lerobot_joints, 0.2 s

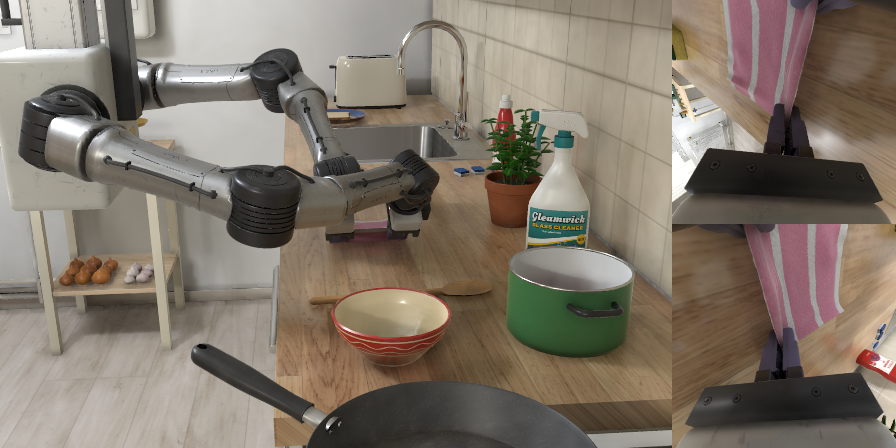R joints 75 28 -81 75 108 -65 -145, 609 -67 935, -7 61 -79, -3 79 62, 4. L joints 97 -17 -121 66 101 -101 78, 495 -73 936, 2 62 -79, 2 -79 -62, 5. Torso joints 399. Base. Camera 439 -1446 1415, 4 95 -32, 100 -4 -2
{"right_j1.pos": 74.8, "right_j2.pos": 28.3, "right_j3.pos": -81.4, "right_j4.pos": 75.1, "right_j5.pos": 108.4, "right_j6.pos": -64.9, "right_j7.pos": -145.0, "right_grip.pos": 4, "left_j1.pos": 97.4, "left_j2.pos": -16.5, "left_j3.pos": -120.6, "left_j4.pos": 66.4, "left_j5.pos": 101.4, "left_j6.pos": -100.5, "left_j7.pos": 78.1, "left_grip.pos": 5, "t1.pos": 398.9, "forward.pos": 0.0, "left.pos": 0.0, "turn_left.pos": 0.0}

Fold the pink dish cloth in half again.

{"right_j1.pos": 75.0, "right_j2.pos": 28.4, "right_j3.pos": -81.2, "right_j4.pos": 75.1, "right_j5.pos": 108.3, "right_j6.pos": -65.1, "right_j7.pos": -144.9, "right_grip.pos": 29, "left_j1.pos": 97.4, "left_j2.pos": -16.6, "left_j3.pos": -120.5, "left_j4.pos": 66.3, "left_j5.pos": 101.4, "left_j6.pos": -100.6, "left_j7.pos": 78.1, "left_grip.pos": 29, "t1.pos": 398.9, "forward.pos": 0.0, "left.pos": 0.0, "turn_left.pos": 0.0}
